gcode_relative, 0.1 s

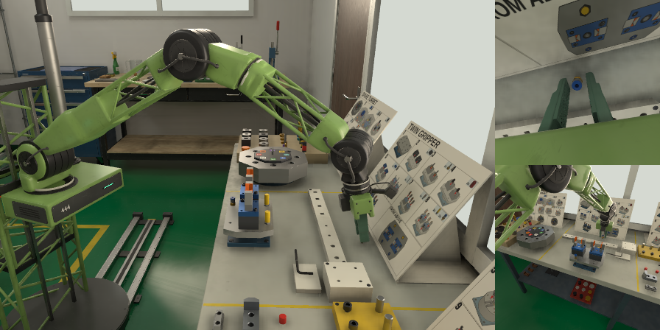R 1115 25 16, 20 7 -98, 35 -94 0, 28. Camera 1154 -875 535, -35 87 -35, 93 37 0

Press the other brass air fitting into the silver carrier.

G91 G1 X0.0 Y-0.1 Z0.0
